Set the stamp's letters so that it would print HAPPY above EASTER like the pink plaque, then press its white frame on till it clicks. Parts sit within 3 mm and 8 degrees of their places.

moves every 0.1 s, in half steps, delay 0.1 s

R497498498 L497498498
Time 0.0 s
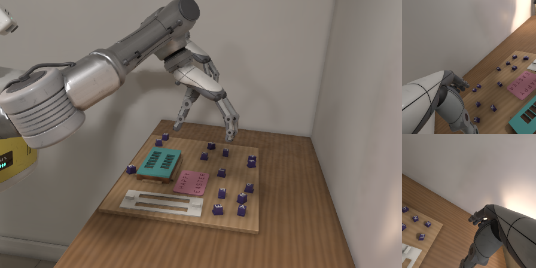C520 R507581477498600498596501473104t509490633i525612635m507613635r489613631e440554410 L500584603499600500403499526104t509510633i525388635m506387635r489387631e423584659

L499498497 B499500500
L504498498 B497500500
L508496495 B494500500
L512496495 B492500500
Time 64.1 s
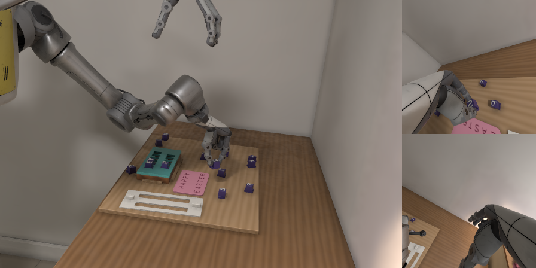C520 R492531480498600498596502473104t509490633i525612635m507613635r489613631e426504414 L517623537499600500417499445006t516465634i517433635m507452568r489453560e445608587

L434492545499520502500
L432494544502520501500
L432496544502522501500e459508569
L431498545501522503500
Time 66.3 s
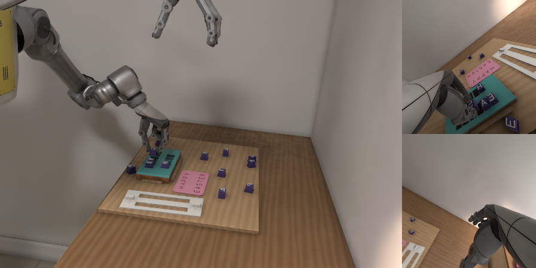C520 R493531481498600498596501473104t509490633i525612635m507613635r489613631e426504415 L472630568499600501401499511006t516465634i517433635m507452568r489453560e399608640

hold
hold
L498500499
L497504498
L494510499
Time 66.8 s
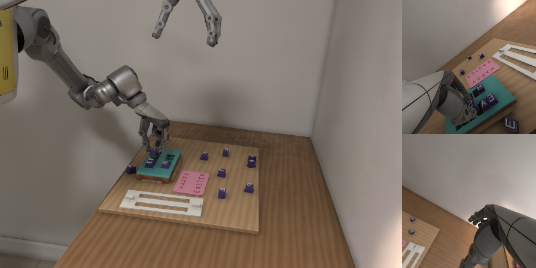C520 R493531481498600498596501473104t509490633i525612635m507613635r489613631e426504415 L472630568499600501401499511006t516465634i517433635m507452568r489453560e399609639

L494514499
L497514498
L499512497
L499512497
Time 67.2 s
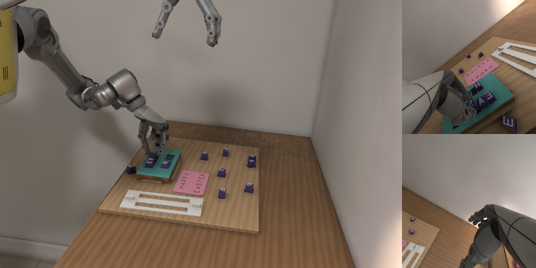C520 R492531481498600498596501473104t509490633i525612635m507613635r489613631e426504415 L471633567499600501401499511006t516465634i517433635m507452568r489453560e398610639

hold
L496502500
hold
hold
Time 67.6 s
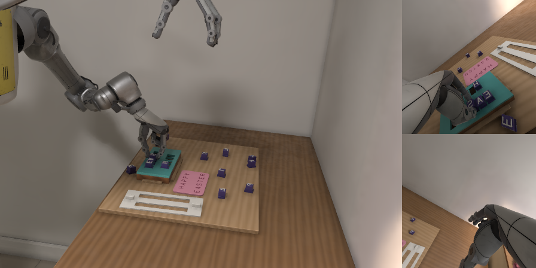C520 R493531481498600498596501473104t509490633i525612635m507613635r489613631e426504415 L471635567499600501401499511006t516465634i517433635m507452568r489453560e397610639

L498498499
hold
L499498502
hold
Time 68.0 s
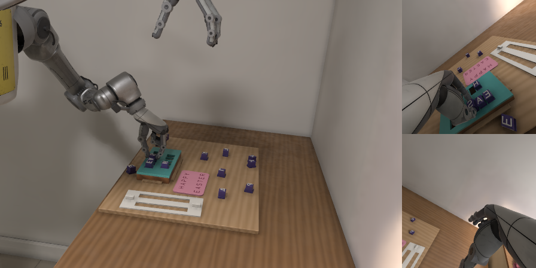C520 R493531481498600498596501473104t509490633i525612635m507613635r489613631e426504415 L471635567499600501401499511006t516465634i517433635m507452568r489453560e397610639

L497500501
hold
L498502499
L498504499
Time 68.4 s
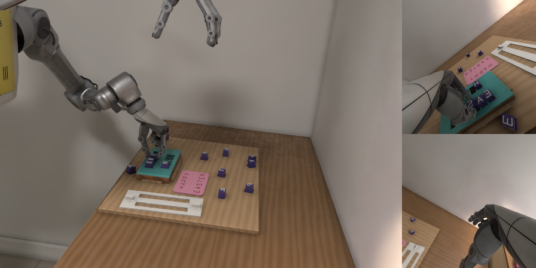C520 R492531481498600498596501473104t509490633i525612635m507613635r489613631e426504415 L471635568499600501401499511006t516464634i517433635m507452568r489453560e396610639

hold
L497500498
L497500498
L498502499
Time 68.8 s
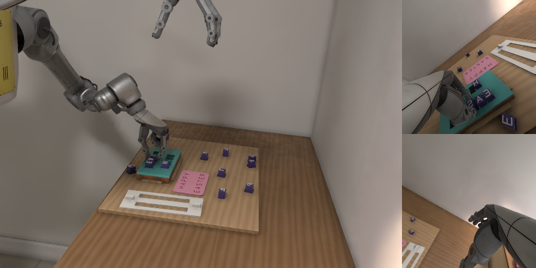C520 R493531481498600498596501473104t509490633i525612635m507613635r489613631e426504415 L471636568499600501401499511006t516464634i517433635m507452568r489453560e396610639

hold
hold
hold
Lt501494499i500505499
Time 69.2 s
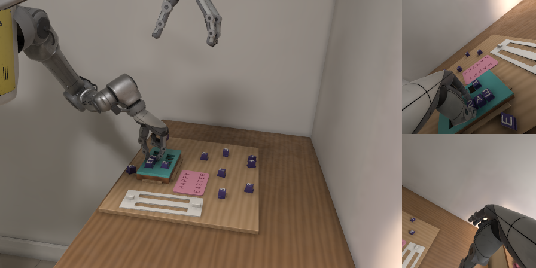C520 R493531481498600498596501473104t509490633i525612635m507613635r489613631e426504415 L471637568499600501401499511006t516464634i517433635m507452568r489453560e396611639

Lt500499500i500501500
Lt500501500i500499500
hold
Lt500501500i500499500
Lt500501500i500499500
Lt499503500i500497500
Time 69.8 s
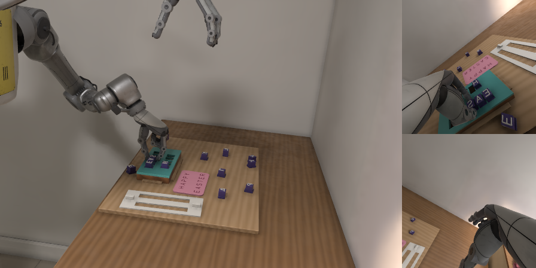C520 R493531481498600498596501473104t509490633i525612635m507613635r489613631e426504415 L471637568499600501401499511008t516466634i517432635m507452568r489453560e396611639

hold
Lm500500501
Lt500502500m500501505r500502504
hold
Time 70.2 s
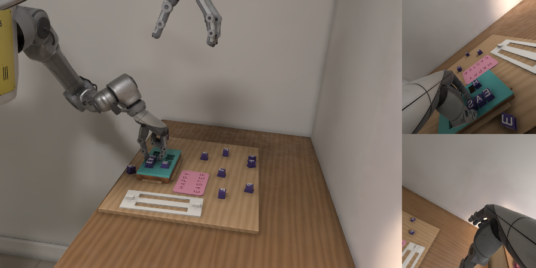C520 R493531481498600498596501473104t509490633i525612635m507613635r489613631e426504415 L471637568499600501401499511013t515469634i517429635m507452568r489453560e396611639

hold
hold
hold
L497488501
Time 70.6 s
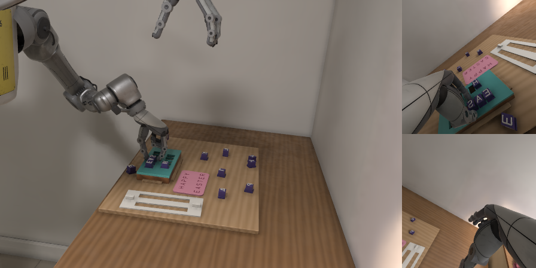C520 R493531481498600498596501473104t509490633i525612635m507613635r489613631e426504415 L471637568499600501401499511013t515470634i517428635m507453573r489455564e396611639

L497474501500502500500
L498462503500504500500m500500502r500501503
L498458508500506500500m499501504r500501505
L497466510500516500500i500499500r500501505
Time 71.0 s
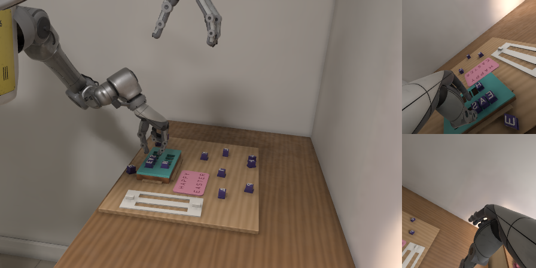C520 R493531481498600498596501473104t509490633i525612635m507613635r489613631e426504415 L471631569499600501401499513013t515470634i517428635m507453574r489456566e397609640

L497480510500528500500t500501500m500501503r500500504
L497488512500534500500m500500502r500500502e494446545
L499488513498534499500m500500502
L501490514498534499500m500499502
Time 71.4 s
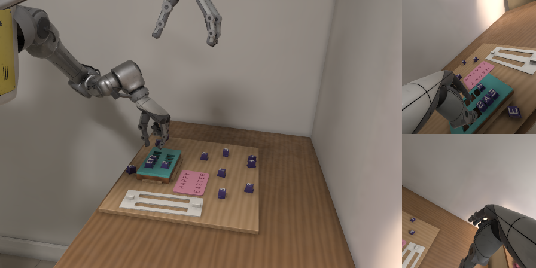C520 R492531481498600498596501473104t509490633i525612635m507613635r489613631e426504415 L471627571499600501406499534014t515471634i517427635m507454578r489456571e397600648

L500492516500534500500
L499490518500534500500
L498492520499534502500m500499501
L498492520499534502500
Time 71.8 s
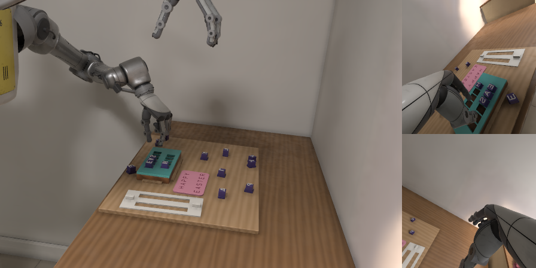C520 R493531481498600498596501473104t509490633i525612635m507613635r489613631e426504414 L472625575499600502418498557015t515471634i517427635m507454579r489456571e396587656

L497494521498534499500
L498494522498534499500
L497494524500534500500
L499494525500534500500
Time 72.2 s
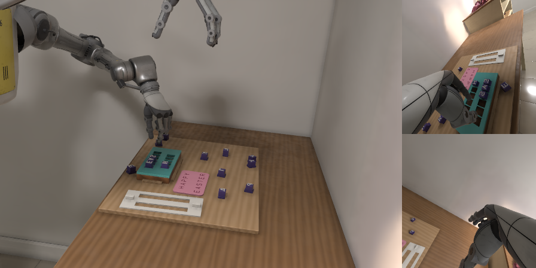C520 R492531481498600498596501473104t509490633i525612635m507613635r489613631e426504414 L472625580499600501435499576015t515471634i517427635m507453580r489456571e396573662

L498494527499534502500
L500494528499532502500
L500494528500532500500
L497494528500534500500
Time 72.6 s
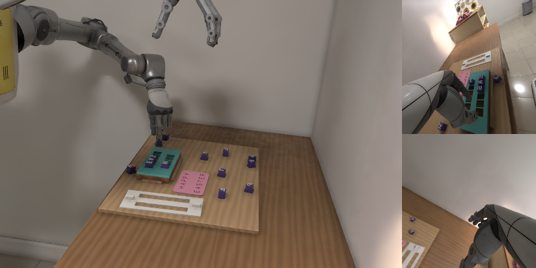C520 R493531481498600498596501473104t509490633i525612635m507613635r489613631e426504414 L472624586500600501456499590015t515471634i517427635m507453580r489456571e398557665

L497496528500534500500
L499498530500534500500
L499498530502534501500
L499498530502534501500
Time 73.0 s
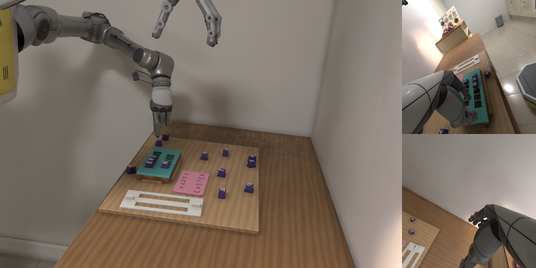C520 R493531481498600498596501473104t509490633i525612635m507613635r489613631e426504414 L472624593501600501481499598015t515471634i517427635m507453580r489456571e400552666

L499498530501534503500
L499498530499534502500
L497498528500534500500
L497498528502534501500
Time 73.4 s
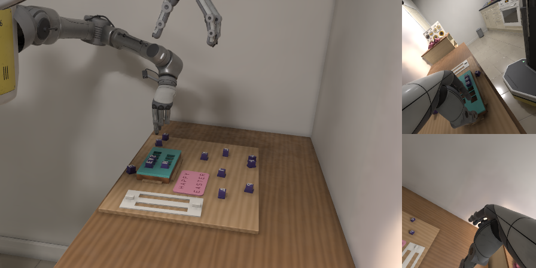C520 R493531481498600498596501473104t509490633i525612635m507613635r489613631e426504414 L473624599500600500506500600015t515471634i517427635m507453580r489456571e402554665

L497500528502536501500
L498502527502536501500
L499504525502534501500
L499504525502534501500
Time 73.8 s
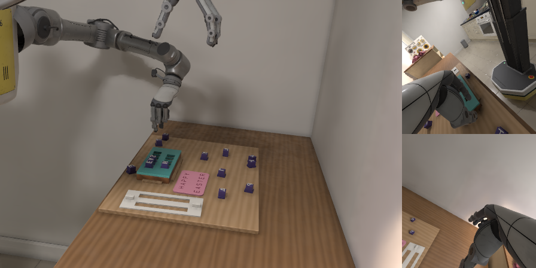C520 R493531481498600498596501473104t509490633i525612635m507613635r489613631e426504414 L473624605501600500532500595015t515471634i517427635m507453580r489456571e406557663

L499502525503534499500
L498502522503534499500
L498502520502534501500
L496504519502534501500
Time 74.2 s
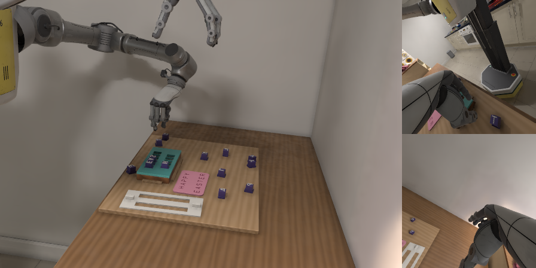C520 R493531481498600498596501473104t509490633i525612635m507613635r489613631e426504414 L473625610501600499555500583015t515471634i517427635m507453580r489456571e410560661

L496506519503534499500
L497506517503534499500
L498506515502534501500
L499504513502534501500
